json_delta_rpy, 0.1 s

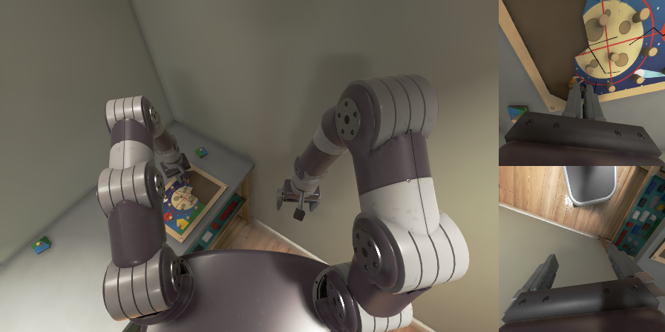R 327 -124 922, 0 0 -100, 0 100 0, 94. L 482 310 790, 1 1 -100, -57 82 0, 11. Base. Camera 13 4 1602, 56 3 -83, 6 -100 0

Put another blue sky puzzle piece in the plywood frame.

{"left": {"position": {"x": 0.0, "y": 0.2, "z": 0.9}, "grip": 0.00}}
